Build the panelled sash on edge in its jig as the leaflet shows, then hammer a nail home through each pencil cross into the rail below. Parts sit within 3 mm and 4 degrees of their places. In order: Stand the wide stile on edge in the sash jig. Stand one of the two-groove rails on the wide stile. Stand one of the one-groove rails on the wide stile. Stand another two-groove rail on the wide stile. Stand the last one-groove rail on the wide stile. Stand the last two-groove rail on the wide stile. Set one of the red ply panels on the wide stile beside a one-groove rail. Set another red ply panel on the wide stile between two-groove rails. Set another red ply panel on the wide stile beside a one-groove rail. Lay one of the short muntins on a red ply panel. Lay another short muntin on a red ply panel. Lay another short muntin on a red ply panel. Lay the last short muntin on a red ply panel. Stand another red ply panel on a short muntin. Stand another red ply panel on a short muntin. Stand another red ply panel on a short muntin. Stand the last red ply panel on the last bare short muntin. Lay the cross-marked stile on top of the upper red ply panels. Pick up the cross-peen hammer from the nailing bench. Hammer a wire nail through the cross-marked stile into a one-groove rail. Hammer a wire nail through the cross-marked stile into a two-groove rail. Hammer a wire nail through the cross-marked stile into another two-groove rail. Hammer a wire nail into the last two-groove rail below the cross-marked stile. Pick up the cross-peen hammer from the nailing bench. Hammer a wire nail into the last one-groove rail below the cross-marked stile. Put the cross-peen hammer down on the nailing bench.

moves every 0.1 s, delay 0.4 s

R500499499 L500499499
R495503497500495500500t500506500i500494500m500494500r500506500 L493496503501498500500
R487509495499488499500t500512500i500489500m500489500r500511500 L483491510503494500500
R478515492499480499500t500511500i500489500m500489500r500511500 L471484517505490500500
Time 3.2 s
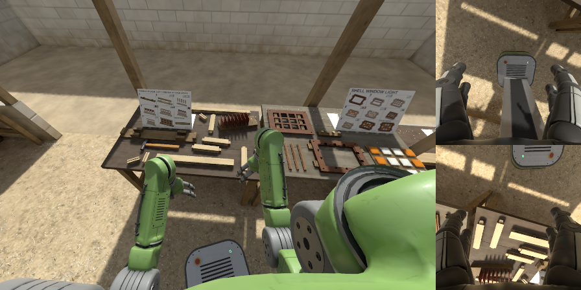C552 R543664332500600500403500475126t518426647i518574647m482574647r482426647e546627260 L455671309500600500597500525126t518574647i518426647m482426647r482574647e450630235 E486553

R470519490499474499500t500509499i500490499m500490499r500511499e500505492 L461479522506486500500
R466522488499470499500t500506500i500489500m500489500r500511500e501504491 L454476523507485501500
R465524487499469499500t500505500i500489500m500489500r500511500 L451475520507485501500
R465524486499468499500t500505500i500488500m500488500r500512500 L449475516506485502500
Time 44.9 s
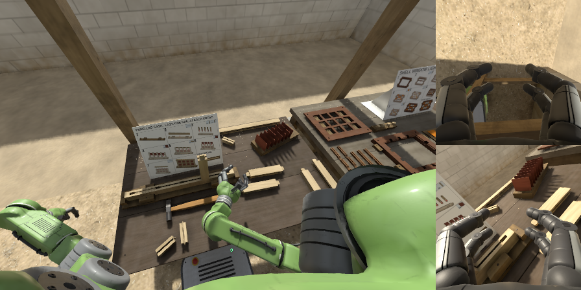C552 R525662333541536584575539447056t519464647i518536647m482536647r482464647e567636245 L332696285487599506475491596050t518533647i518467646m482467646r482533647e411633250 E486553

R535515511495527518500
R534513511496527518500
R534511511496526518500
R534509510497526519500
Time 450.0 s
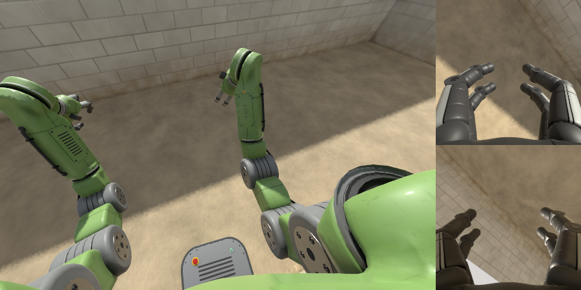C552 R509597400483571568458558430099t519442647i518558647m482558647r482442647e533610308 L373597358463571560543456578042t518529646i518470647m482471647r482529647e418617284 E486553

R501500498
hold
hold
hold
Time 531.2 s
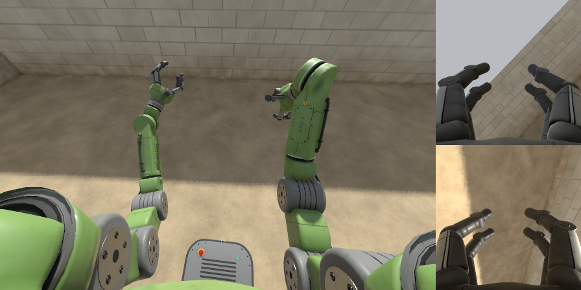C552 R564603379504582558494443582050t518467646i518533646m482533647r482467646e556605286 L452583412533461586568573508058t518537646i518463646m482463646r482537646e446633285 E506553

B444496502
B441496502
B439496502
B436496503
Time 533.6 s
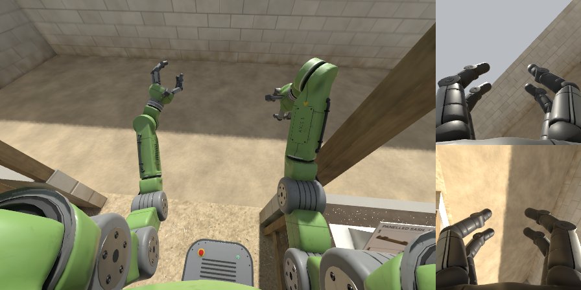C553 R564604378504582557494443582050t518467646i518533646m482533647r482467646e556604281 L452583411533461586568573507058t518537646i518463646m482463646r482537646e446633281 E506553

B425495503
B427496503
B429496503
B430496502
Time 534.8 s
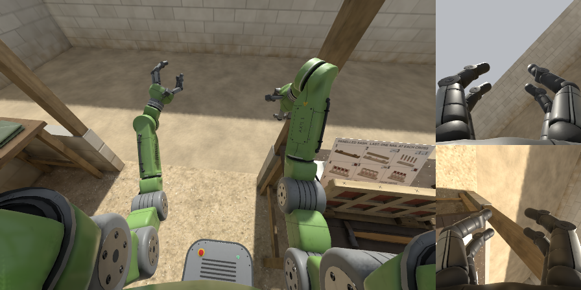C553 R564604379504582557494443582050t518467646i518533646m482533647r482467646e556604283 L452583411533461586568573507058t518537646i518463646m482463646r482537646e446633283 E506553

B455497502
B458498501
B462498501
B466498501
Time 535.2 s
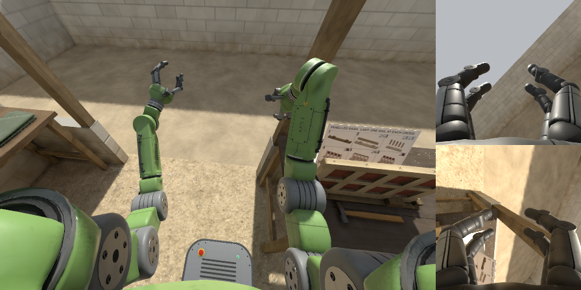C553 R564604379504582557494443582050t518467646i518533646m482533647r482467646e556604284 L452583411533461586568573507058t518537646i518463646m482463646r482537646e446633283 E506553

B470498501
B473498501
B477498501
B481499501
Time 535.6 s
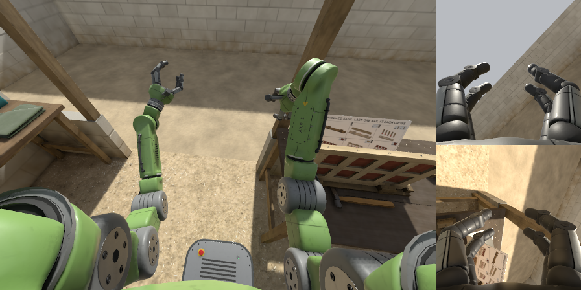C553 R564604379504582558494443582050t518467646i518533646m482533647r482467646e556604285 L452583411533461586568573507058t518537646i518463646m482463646r482537646e446633284 E506553

B485499501
B489499500
B493499500
hold
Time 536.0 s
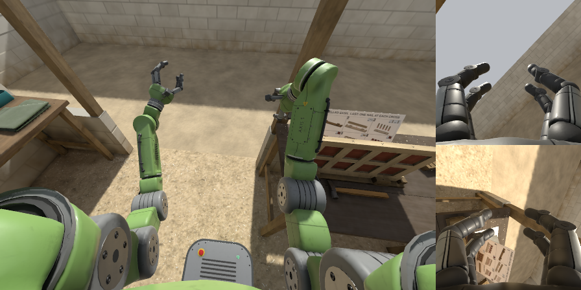C553 R564604379504582557494443582050t518467646i518533646m482533647r482467646e556604285 L452583411533461586568573507058t518537646i518463646m482463646r482537646e446633285 E506553

B499498500
B500493500
B500486500
B500480500
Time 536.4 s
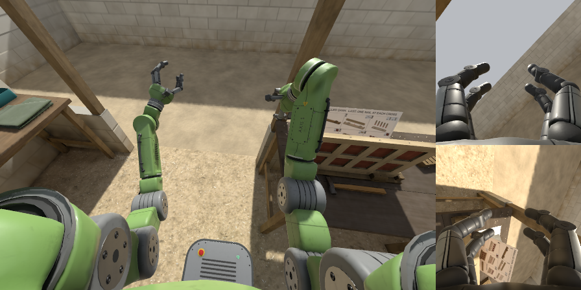C553 R564604379504582557494443582050t518467646i518533646m482533647r482467646e556604286 L452583411533461586568573507058t518537646i518463646m482463646r482537646e446633286 E506553

B499474500
B499468500
B499462500
B500456500
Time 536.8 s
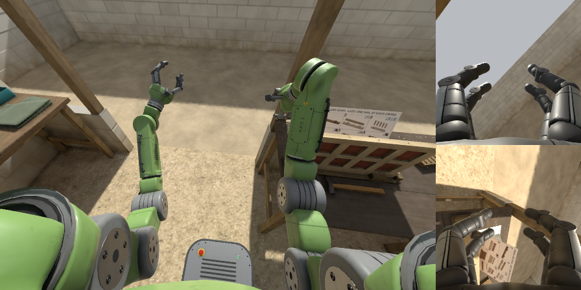C553 R565604378504582557494443582050t518467646i518533646m482533647r482467646e559604285 L452584411533461586568573507058t518537646i518463646m482463646r482537646e449633285 E506553

B500452500
B500448500
B499443500
B499439501
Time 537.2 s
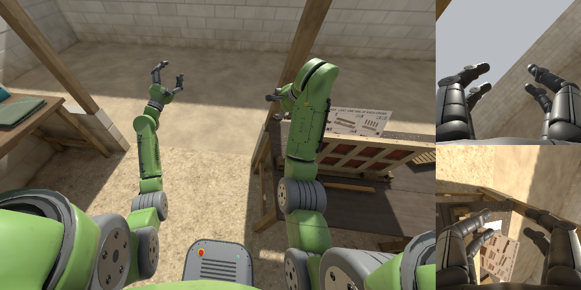C553 R564604378504582557494443582050t518467646i518533646m482533647r482467646e559604285 L452583411533461586568573507058t518537646i518463646m482463646r482537646e449633285 E506553

B499435501
B499433500
B499430500
B499429500
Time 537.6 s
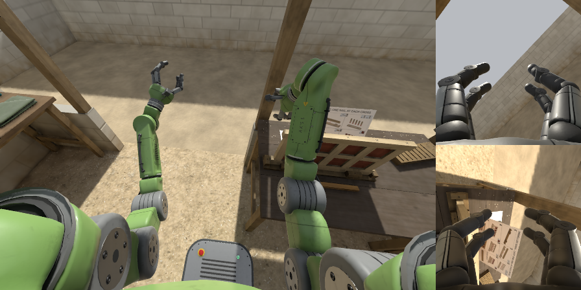C553 R564604378504582557494443582050t518467646i518533646m482533647r482467646e560604285 L452584411533461586568573507058t518537646i518463646m482463646r482537646e450633284 E506553

B499427500
B499426500
B499426500
B499425500
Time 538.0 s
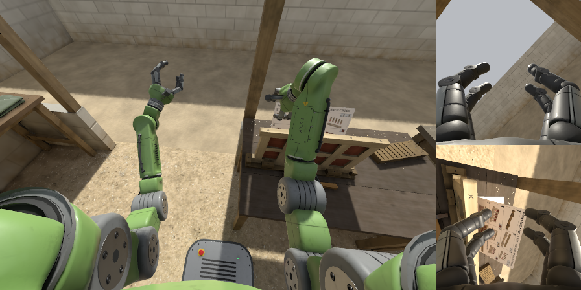C553 R564604378504582557494443582050t518467646i518533646m482533647r482467646e560604285 L452583411533461586568573507058t518537646i518463646m482463646r482537646e449633285 E506553

B499426500
B499428501
B499431500
B499432500
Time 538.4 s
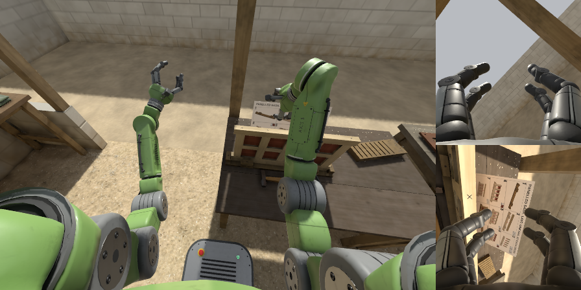C553 R564604378504582557494443582050t518467646i518533646m482533647r482467646e560604285 L452583411533461586568573507058t518537646i518463646m482463646r482537646e450633285 E506553

B499434500
B499438501
B499442500
B500446500
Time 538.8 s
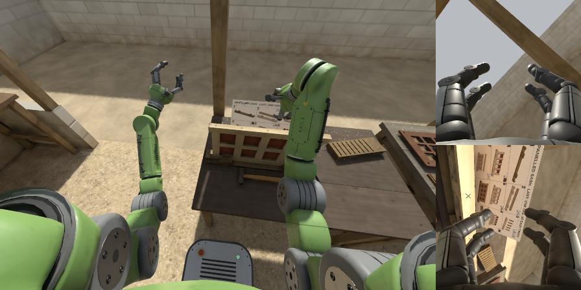C553 R564604378504582557494443582050t518467646i518533646m482533647r482467646e559604285 L452583411533461586568573507058t518537646i518463646m482463646r482537646e449633285 E506553

B500450500
B500455500
B499461500
B499466500
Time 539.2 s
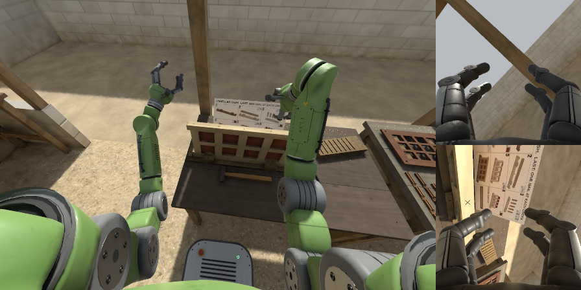C553 R564604378504582557494443582050t518467646i518533646m482533647r482467646e558604285 L451583411533461586568573507058t518537646i518463646m482463646r482537646e448633285 E506553

B499472500
B500478500
B500483500
B500490500
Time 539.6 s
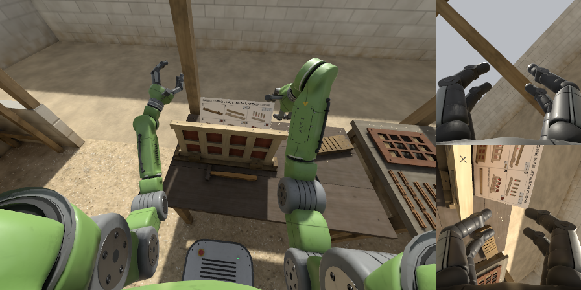C553 R564604378504582557494443582050t518467646i518533646m482533647r482467646e557604285 L451583411533461586568573507058t518537646i518463646m482463646r482537646e446633285 E506553

hold
hold
hold
hold
